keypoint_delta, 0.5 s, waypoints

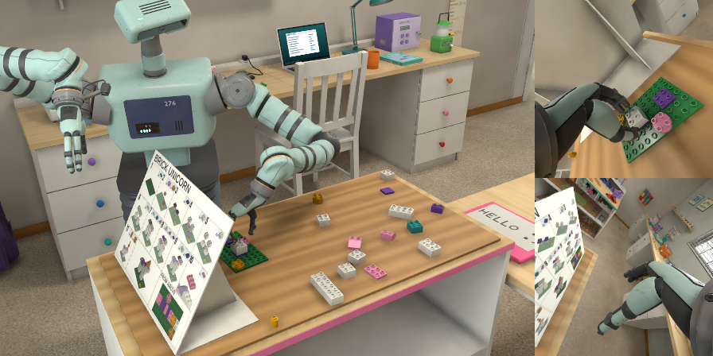R -426 465 1055, 0 100 -3, 15 -3 -99, 81, tips 13 -10 103, 18 89 104, 3 89 105. L -92 730 1145, -4 100 -3, 83 5 55, 37, tips 13 -13 104, 20 -63 105, 5 -63 105. Base. Camera 797, -2 45 89, 100 4 0

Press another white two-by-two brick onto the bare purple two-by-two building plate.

R501500500t500500500 L639485624488500519518501477t500502500i500498500m500497500 B500500500
